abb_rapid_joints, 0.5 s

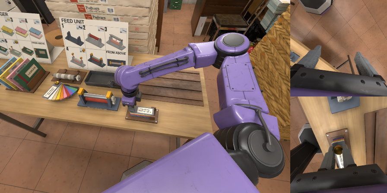R joints 101 43 72 119 -61 -92 -129, 412 -116 80, 0 0 -100, 78 -62 0, 24. L joints 170 -10 -36 119 36 -70 -24, 371 416 253, 0 0 -100, 0 100 0, 94. Torso joints 717. Base. Head -27 56. Camera 113 -32 617, 50 -25 -83, -45 -89 0
T_ROB_R: MoveAbsJ [100.8,43.0,72.0,119.4,-60.8,-91.9,-129.2], vmax, fine, tool0;
T_ROB_R: g_MoveTo 23.7;
T_ROB_L: MoveAbsJ [169.6,-9.8,-36.2,118.9,35.6,-69.7,-24.2], vmax, fine, tool0;
T_ROB_L: g_MoveTo 94.0;
Set_torso [717.3];
Set_base [0.0,0.0,0.0];
Set_head [-27.0,56.1];

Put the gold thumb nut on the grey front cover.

T_ROB_R: MoveAbsJ [99.0,43.5,72.9,119.5,-62.2,-91.9,-141.9], vmax, fine, tool0;
T_ROB_R: g_MoveTo 18.0;
Set_base [0.1,0.0,0.0];
